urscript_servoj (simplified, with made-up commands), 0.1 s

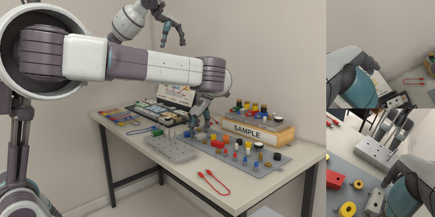R joints 91 17 -96 59 -68 100 48, 704 -64 895, 0 0 -100, -99 12 0, 43, tips 22 15 153, 22 101 155, 8 54 93. L joints 91 35 -45 102 52 -105 45, 752 159 1325, 0 0 -100, -100 0 0, 119, tips 22 14 152, 30 -130 154, 6 -130 154. Torso joints 534. Camera -125 -869 1372, 58 76 -29, 78 -62 -7
right: servoj([1.5937, 0.3023, -1.6787, 1.0270, -1.1882, 1.7394, 0.8457])
right: rq_move(163)
right: set_thumb([0.022, 0.015, 0.153])
right: set_index([0.022, 0.101, 0.155])
right: set_middle([0.008, 0.054, 0.093])
left: servoj([1.5855, 0.6122, -0.7799, 1.7770, 0.9100, -1.8323, 0.7821])
left: rq_move(0)
left: set_thumb([0.022, 0.014, 0.152])
left: set_index([0.030, -0.130, 0.154])
left: set_middle([0.006, -0.130, 0.154])
set_torso([0.534])

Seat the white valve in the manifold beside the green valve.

right: servoj([1.5857, 0.3002, -1.6796, 1.0192, -1.1905, 1.7310, 0.8460])
right: rq_move(162)
right: set_index([0.022, 0.102, 0.155])
right: set_middle([0.008, 0.054, 0.092])
